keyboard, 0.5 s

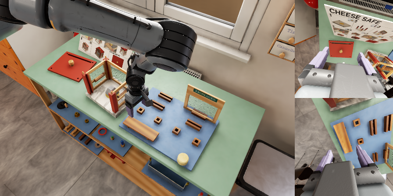R -46 793 567, 0 100 0, 69 0 73, 76. L -393 639 1173, 0 100 0, 84 0 -55, 94. Base. Camera 978, 0 79 62, 100 0 0

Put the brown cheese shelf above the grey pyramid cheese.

R> d8 f68 s7 q7
